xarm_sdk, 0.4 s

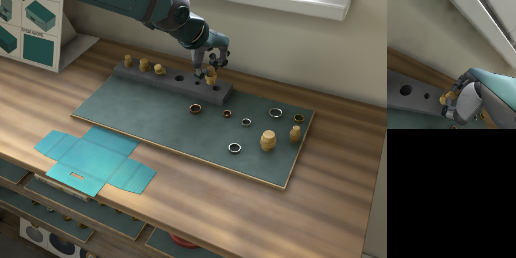R 718 -114 75, -1 0 -100, 98 -19 -1, 6, tips 18 31 107, 18 61 108, 7 44 65. Camera 170 -525 584, 53 46 -71, 62 -79 -5
arm.set_servo_cartesian([718.2, -114.4, 75.2, -179.6, 0.1, 79.0])
arm.set_gripper_position(55)
arm.move_thumb(17.7, 31.1, 106.5)
arm.move_index(18.0, 61.0, 108.1)
arm.move_middle(6.8, 43.7, 64.9)

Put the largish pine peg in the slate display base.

arm.set_servo_cartesian([728.3, -124.6, 66.4, -180.2, 0.2, 78.3])
arm.set_gripper_position(0)
arm.move_thumb(17.6, 32.5, 105.0)
arm.move_index(18.3, 56.4, 105.9)
arm.move_middle(6.8, 43.8, 64.8)
